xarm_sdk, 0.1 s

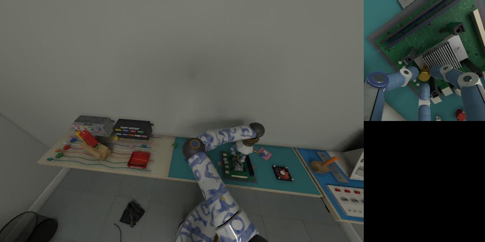R 510 27 60, 0 0 -100, -73 68 0, 22, tips 0 -19 146, 17 9 147, -17 9 147. Base. Head 25 45. Camera 14 186 755, 64 30 -71, 42 -91 0
arm.set_servo_cartesian([509.9, 26.6, 59.5, 180.0, 0.3, -133.1])
arm.set_gripper_position(133)
arm.move_thumb(0.0, -18.8, 146.3)
arm.move_index(16.9, 9.3, 146.8)
arm.move_middle(-16.7, 9.4, 146.8)
base.move(0.0, 0.0, 0.0)
head.move(25.1, 45.1)

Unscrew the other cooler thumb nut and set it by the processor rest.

arm.set_servo_cartesian([509.9, 26.0, 56.3, 180.0, 0.3, -133.5])
arm.set_gripper_position(131)
arm.move_thumb(0.0, -18.3, 146.3)
arm.move_index(16.8, 9.4, 145.9)
arm.move_middle(-15.9, 9.4, 146.0)
base.move(0.0, -0.1, 0.0)
